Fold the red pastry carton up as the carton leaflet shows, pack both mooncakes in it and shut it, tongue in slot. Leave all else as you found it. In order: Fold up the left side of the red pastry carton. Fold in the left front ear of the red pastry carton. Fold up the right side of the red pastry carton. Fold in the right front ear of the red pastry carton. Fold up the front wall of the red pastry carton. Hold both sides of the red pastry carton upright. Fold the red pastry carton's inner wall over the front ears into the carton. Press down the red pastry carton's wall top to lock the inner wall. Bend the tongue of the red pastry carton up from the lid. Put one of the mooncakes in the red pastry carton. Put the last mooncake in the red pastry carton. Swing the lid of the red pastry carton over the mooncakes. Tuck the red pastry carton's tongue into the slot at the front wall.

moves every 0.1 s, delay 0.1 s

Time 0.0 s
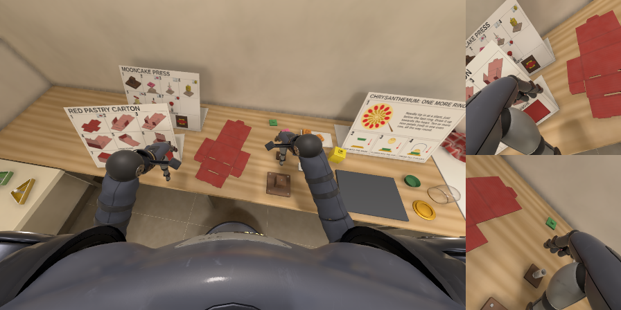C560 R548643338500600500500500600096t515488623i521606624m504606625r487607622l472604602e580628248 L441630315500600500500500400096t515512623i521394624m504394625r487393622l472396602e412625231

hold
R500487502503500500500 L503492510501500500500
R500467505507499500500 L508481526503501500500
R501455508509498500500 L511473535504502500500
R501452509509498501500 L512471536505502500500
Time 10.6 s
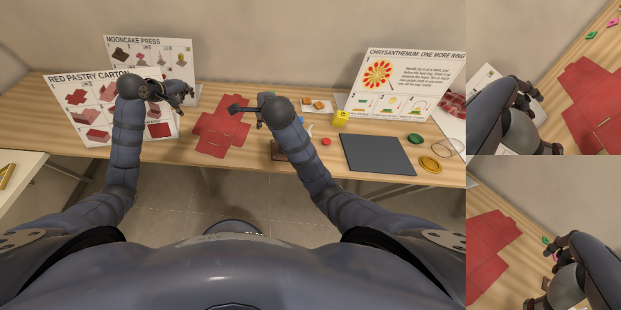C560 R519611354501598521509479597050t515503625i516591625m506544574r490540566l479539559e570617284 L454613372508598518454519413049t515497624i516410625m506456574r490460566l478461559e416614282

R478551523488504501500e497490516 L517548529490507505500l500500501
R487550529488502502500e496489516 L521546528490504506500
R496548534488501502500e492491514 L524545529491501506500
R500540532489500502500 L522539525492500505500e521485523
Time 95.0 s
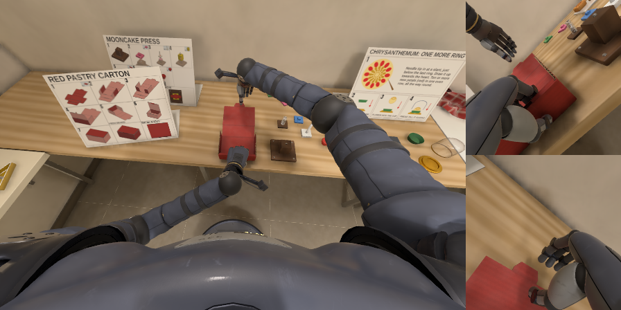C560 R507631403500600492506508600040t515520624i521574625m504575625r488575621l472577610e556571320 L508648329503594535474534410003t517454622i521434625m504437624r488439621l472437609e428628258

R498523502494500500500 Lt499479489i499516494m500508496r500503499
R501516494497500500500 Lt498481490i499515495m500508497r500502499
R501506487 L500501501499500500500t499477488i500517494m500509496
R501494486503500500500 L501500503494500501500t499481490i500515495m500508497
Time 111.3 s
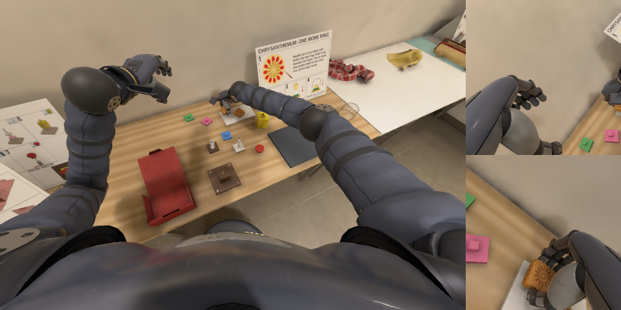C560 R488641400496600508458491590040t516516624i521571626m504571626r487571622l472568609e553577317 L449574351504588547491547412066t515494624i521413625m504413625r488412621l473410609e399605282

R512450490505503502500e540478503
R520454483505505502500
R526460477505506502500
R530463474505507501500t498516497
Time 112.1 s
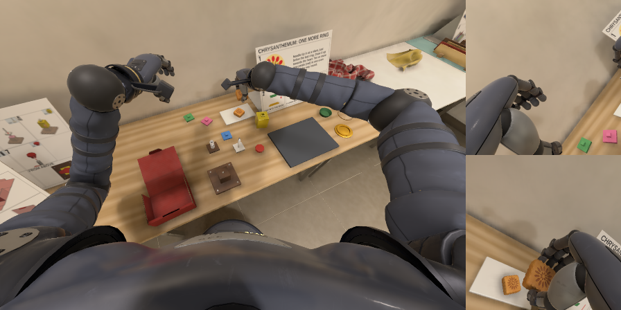C560 R510603382495596526477474594040t515516624i521571626m504571626r487571622l472568609e593561313 L454577355504590544492544411066t515494624i521413625m504413625r488412621l473410609e404605286

R534469473504509501500e532487483 L544523535492499501500
R534469472504508501500e531488481 L544524534492500501500
R534469470504507501500e530488479 L542526532493503501500
R534470470505505501500e532488475 L539530531494506501500
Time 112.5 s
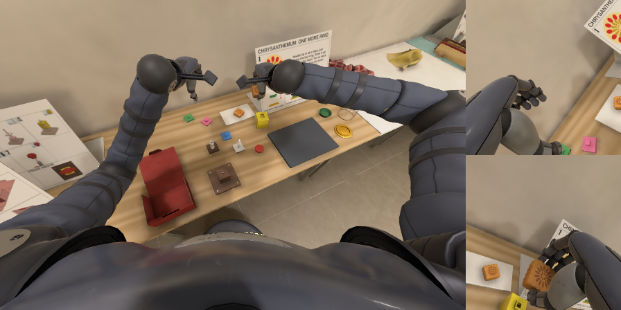C560 R525590370496594533489467594040t515516624i521571626m504571626r487571622l472568609e606556304 L472588369503595532490533406066t515494624i521413625m504413625r488412621l473410609e419604296

R535472470505503501500 L536534531495509501500
R537474470506501500500 L534537529495513502500
R539477470507500500500 L532540528496516502500
R535480474506499500500 L531541527496517501500e508492509
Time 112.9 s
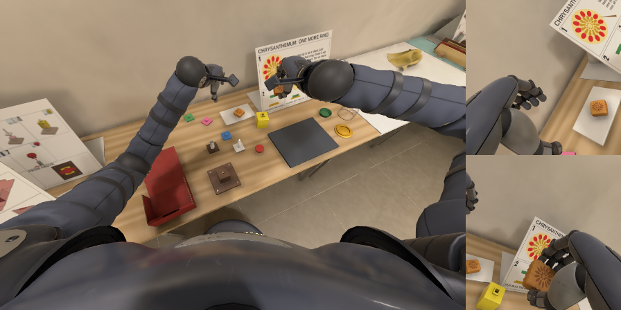C560 R538580359496591541492458591040t515516624i521571626m504571626r487571622l472568609e618553294 L486601380505597524476525406066t515494624i521413625m504413625r488412621l473410609e426603299

R527484480504499500500 L530542527496517501500e508487513
R516490487503499500500 L529542529496517501500e516486515
R507496495 L530542530496517501500
L527536526497515500500
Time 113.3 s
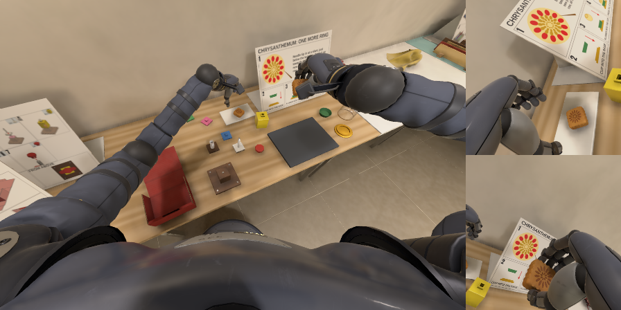C560 R548574352495588547491452587040t515516624i521571626m504571626r487571622l472568609e628551279 L499619392507599516452517414066t515494624i521413625m504413625r488412621l473410609e432598305

L521528519498511500500
L513518511499507500500
L505507504
L500501501
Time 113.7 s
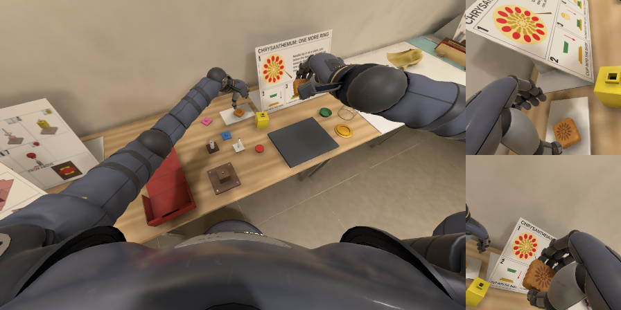C560 R549574352495588547491453588040t515516624i521571626m504571626r487571622l472568609e629551277 L507630399508599511440513421066t515494624i521413625m504413625r488412621l473410609e443592309

hold
hold
Rt500516498m501494498
hold
hold
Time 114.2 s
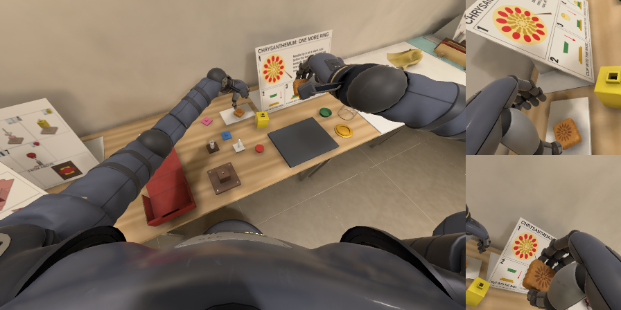C560 R549574352495588547491453588040t515516624i521571626m504571625r487571622l472568609e629551277 L507630399508599511440514421066t515494624i521413625m504413625r488412621l473410609e444592310

R500500500
hold
R501500500
hold
L500503500
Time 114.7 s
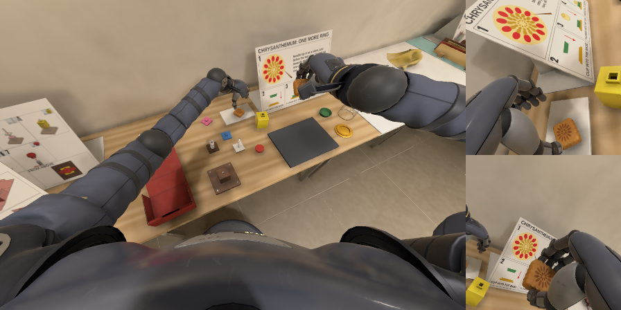C560 R549574352495588547491453588040t515516625i521571626m504571625r487571622l472568609e629551277 L507630399508599511440514421066t515494624i521413625m504413625r488412621l473410609e444592310

L500517501498502501500
L500531502497503502500
L500534501496502503500
L500530500497500503500e511492504
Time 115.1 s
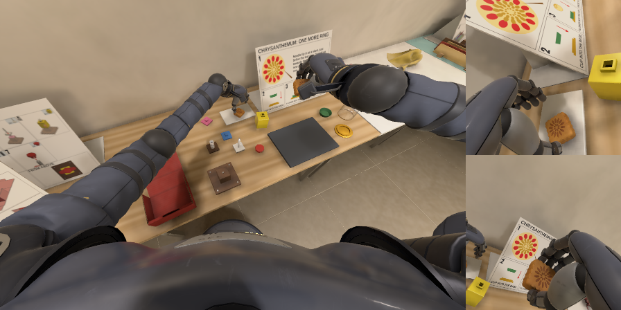C560 R549574352495588547491453588040t515516625i521571626m504571625r487571622l472568609e629551277 L507641400506600507437509423066t515494624i521413625m504413625r488412621l473410609e448591310

L500521500498500502500e506492504
L499512500e503496502
L499506500
Rt501516497
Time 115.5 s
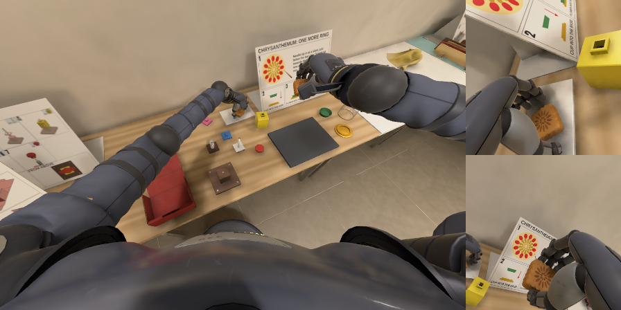C560 R549574352495588547491453588040t515516625i521571626m504571625r487571622l472568609e629551277 L507648400504600505437507423066t515494624i521413625m504413625r488412621l473410609e450589311

L500500500
hold
Lt500495500i500505500m500504500r500505500l500506501
Lt500494500m500505500l500507501
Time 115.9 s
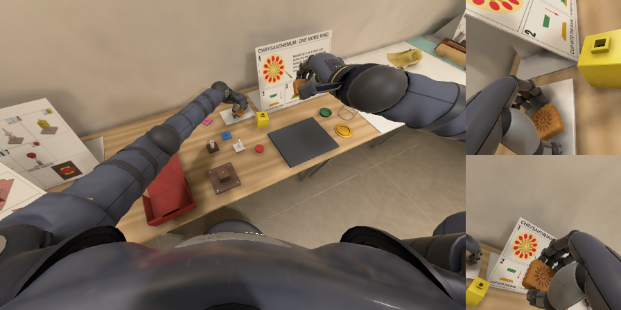C560 R549574352495588547491453588040t516516624i521571626m504571625r487571622l472568609e629551277 L507648400504600505437507423065t515493624i521414625m504413625r488413621l473411609e450589311

Lt500494500i500505500m500505500r500505500l500506500
Lt500495500i500505500m500505500r500505500l500504500
Lt500496500i500505500m500505500r500505500l499504500
Lt500496500i500505500m500505500r500505500l499505500
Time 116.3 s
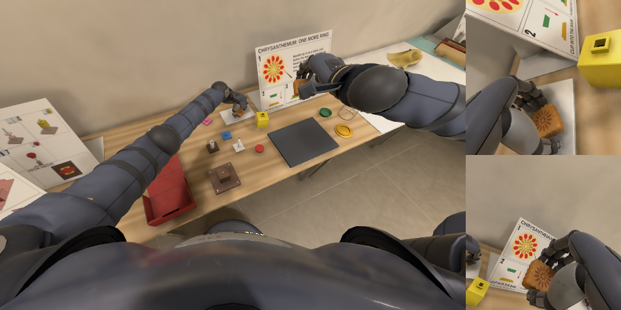C560 R549574352495588547491453588040t516516624i521571626m504571625r487571622l472568609e629551277 L507648400504600505437507423051t515486624i521421625m504420625r488420621l473419609e450589311

Lt500496500i500505500m500505500r500505500l500505500
Lt500496500i500505500m500505500r500505500l500505500
Lt500496500i500505500m500505500r500505500l500505500
Lt500501500i500499500m500505500r500504500l500505500
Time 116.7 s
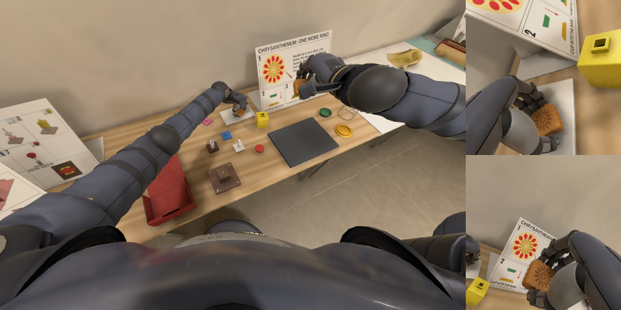C560 R549574352495588547491453588040t516516624i521571626m504571625r487571622l472568609e629551277 L507648400504600505437507423043t515483624i521425625m504425625r488425621l472425609e450589311

Lt500496500i500501500m500500499r500505500
Lt500490498i500504499m500500499r500501500
Lt501483497i500508498m500501499
Li500507499m500503500r500501500
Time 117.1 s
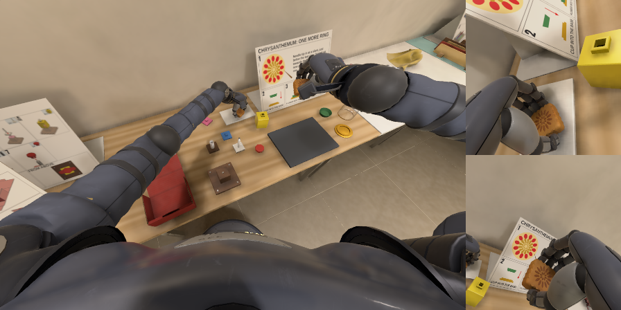C560 R549574352495588547491453588040t516516624i521571626m504571625r487571622l472568609e629551277 L507648400504600505437507423042t515483624i521426625m504426625r488427622l473429609e450589311

Lt500486498i500508499m500505500l500501500
Lm500505499
L500499500i500509499r500503499
L500495500
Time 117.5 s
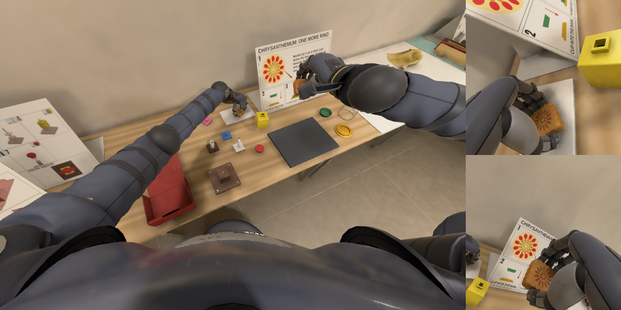C560 R549574352495588547491453588040t516516624i521571626m504571625r487571622l472568609e629551277 L507648400504600505437507423040t516482624i521426625m504427625r487427622l473429609e450589311

L500486500501500500500
L500467499502500498500
L498450497504499497500
L490445491505495496500
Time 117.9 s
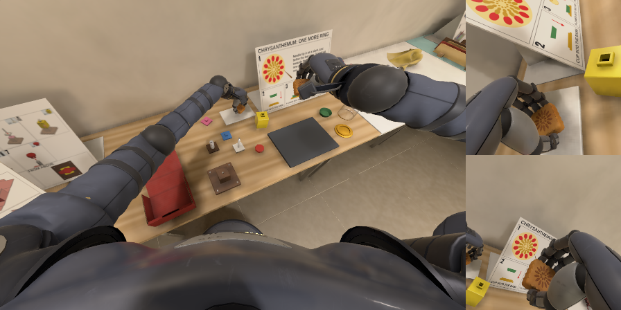C560 R549574352495588547491453588040t516516624i521571626m504571625r487571622l472568609e629551277 L507634399506599509438511422040t515482624i521427626m504427625r487428621l473429609e443589311

L481449484505492497500
L473456476505489497500
L468460471505486497500
L465463469504484498500
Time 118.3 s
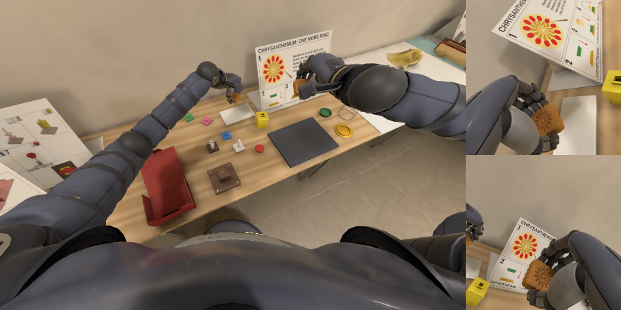C560 R549574352495588547491453588040t516516624i521571626m504571625r487570622l472568609e629551277 L498616392509598517449519416040t515482624i521427626m504427625r487428621l473429609e430592308

L464463469504484498500
L465464469505484498500
L465465469505484498500e473499488
L464465469504484498500
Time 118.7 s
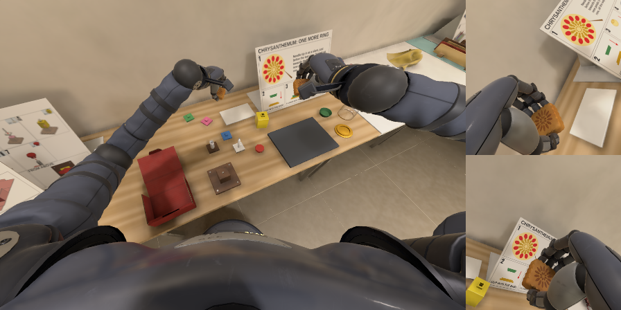C560 R549574352495588547491453588040t516516624i521571626m504571625r487570622l472568609e629551277 L483600379507596527471528408040t515482624i521427626m504427625r487428621l473429609e415596301

Rt499516498i499492498m500494498r501498500 L463466469504486498500
L462468469505489499500
L461469469506493499500
L459471468507497499500t499485497m500503499r501501500
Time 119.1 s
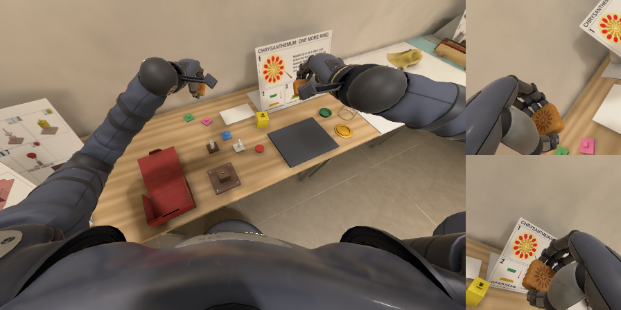C560 R549574352495588547491453588040t515515625i520571625m504570625r488570622l472568609e629551277 L467586365504593536490537408040t515482624i521427626m504427625r487428621l473429609e404595296

L458475468507499499500
L464480473506501500500
L474485480504501500500
L487492490
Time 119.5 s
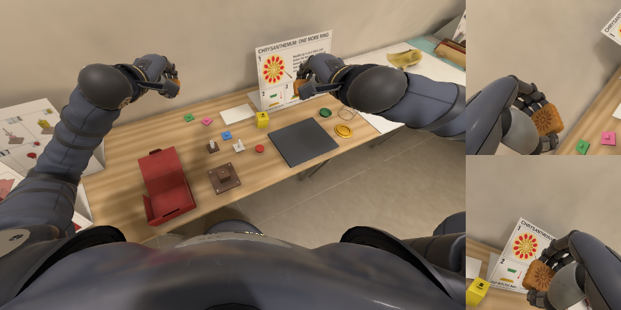C560 R549574352495588547490453588040t515515625i520571625m504570625r488570622l472568609e629551277 L451575353505589546491546412040t515482624i521427626m504427625r488427622l473429609e388592284

L496498497
hold
hold
hold
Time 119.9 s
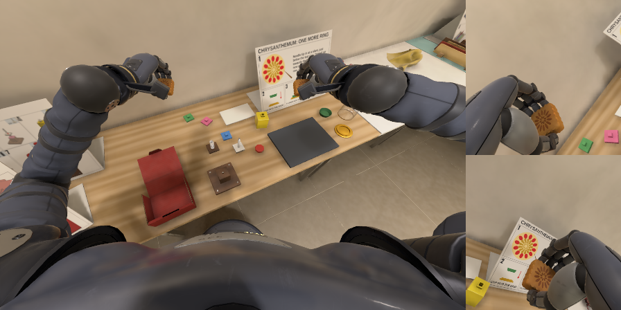C560 R549574352495588547491453588040t515515625i520571625m504570625r488570622l472568609e629551277 L449574351505588546491547412040t514482624i521427626m504427625r488427622l473429609e384591280

hold
hold
L499499501
hold
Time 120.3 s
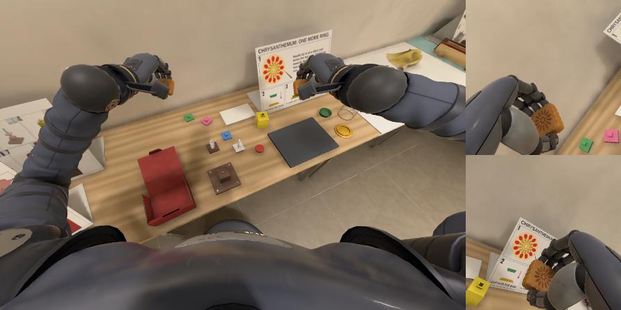C560 R549574352495588547491453588040t515515625i520571625m504570625r488570622l472568609e629551277 L449574351505588546491547412040t514482624i521427626m504427625r488427622l473429609e385591280

hold
L500500499
Lt501486498m501503500
B497500497
B487500487
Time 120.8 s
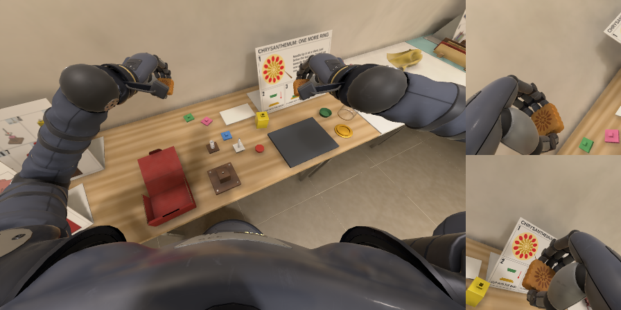C560 R549574352495588547491453588040t515515625i520571625m504570625r488570622l472568609e629551277 L449574351505588546491547412040t515482624i522427626m504426625r488427622l473429609e385590280

B472501472
L502497495501501500500 B458502458
R503496492 B449502450
B443503446
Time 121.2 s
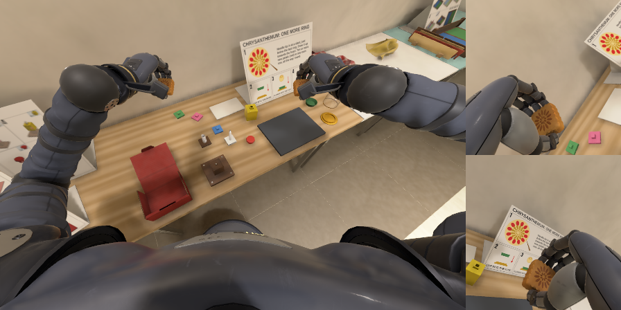C560 R549574352495588547491453588040t515515625i520571625m504570625r488570622l472568609e629551277 L449574352505588547490547412040t515482624i522427626m505426626r488427622l473429609e384590280

B443503444
L499501502 B448503448
L499501502 B457502459
B469501471
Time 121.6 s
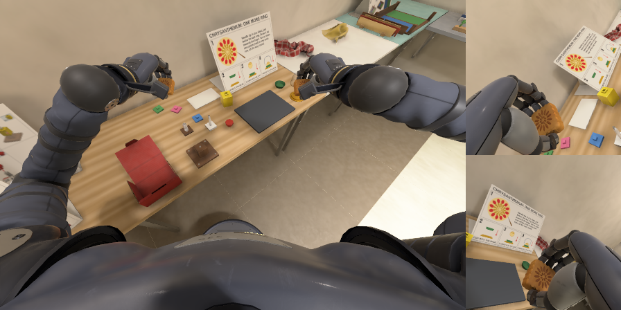C560 R549574352495588547491452587040t515515625i520571625m504570625r488570622l472568609e628551282 L449574352505588547490547412040t515482624i522427626m505426626r488427622l473429609e383591281

L498501502 B484500487
R497501504 L497502504 B496500500
Lt502486497i499508498 B501500513
B501500524
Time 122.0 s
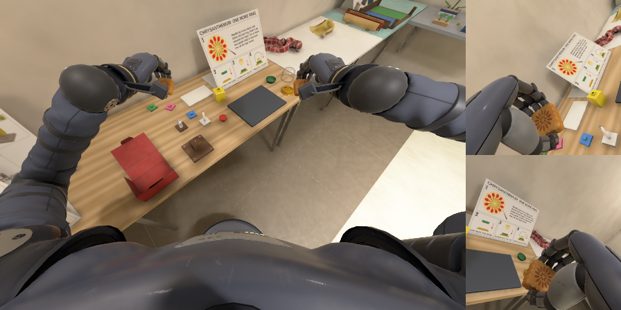C560 R549574352495588547491453588040t515515625i520571625m504570625r488570622l472568609e629551277 L449574352505588547491547412040t515482624i521427626m505426626r488427622l473429609e384590280

L499499498 B500500535
R499498497500500500500 B500500545
L498499497500499500500 B500500555
B500500563
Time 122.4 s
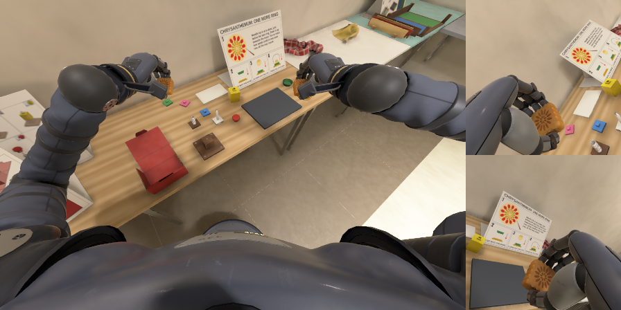C560 R549574352495588547491453588040t515515625i520571625m504570625r488570622l472568609e630551275 L448574352505588547491547412040t516482624i521426625m505426626r488427622l473429609e385590283

R499501502t500516497i500494498m500495498 B500500569
R499500500 B500500574
B500500577
B500500578
